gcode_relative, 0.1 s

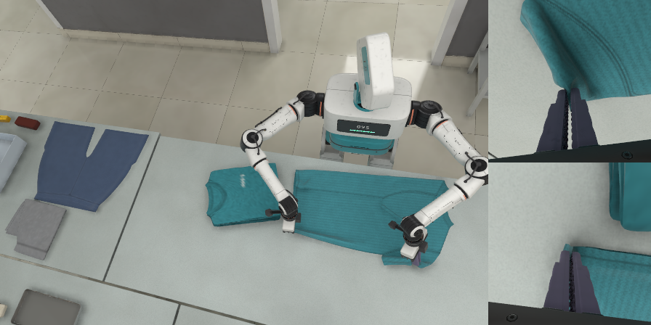R 532 -241 841, 7 0 -100, -100 -7 -7, 3. L 584 275 878, 23 26 -94, -92 38 -12, 6. Base. Camera 1002 -42 2540, -40 -26 -88, -23 96 -18

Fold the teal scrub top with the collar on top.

T1 G91 G1 X-3.3 Y-0.2 Z3.2 A0.1 B-0.7 C0.0 S0.2
T2 G91 G1 X-10.2 Y-0.8 Z10.0 A-1.2 B-0.4 C1.3 S6.9
